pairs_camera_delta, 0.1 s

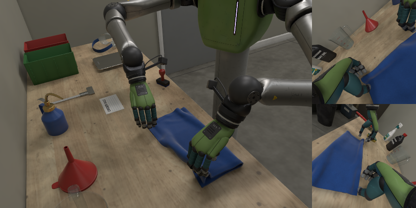R -20 56 837, 9 81 58, 27 54 -80, 29, tips 15 24 124, 21 69 126, 4 69 125, -12 70 121, -27 72 109. L 134 155 656, 15 78 60, 89 -37 26, 36, tips 15 -21 125, 21 -73 126, 4 -72 125, -12 -73 122, -28 -75 109. Camera 1476, -9 -81 -58

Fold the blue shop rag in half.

R: position x=+0 y=+0 z=+0 grip=+1 thumb thumb_x=+0 thumb_y=+0 thumb_z=+0 index index_x=+0 index_y=+0 index_z=+0 middle middle_x=+0 middle_y=+0 middle_z=+0 ring ring_x=+0 ring_y=+0 ring_z=+0 little little_x=+0 little_y=+1 little_z=+0 | L: position x=-1 y=+12 z=-2 rotation rx=-0.3 ry=-0.4 rz=+0.6 grip=+1 thumb thumb_x=+0 thumb_y=+0 thumb_z=+0 index index_x=+0 index_y=+0 index_z=+0 ring ring_x=+0 ring_y=+0 ring_z=+0 little little_x=+0 little_y=+0 little_z=+0
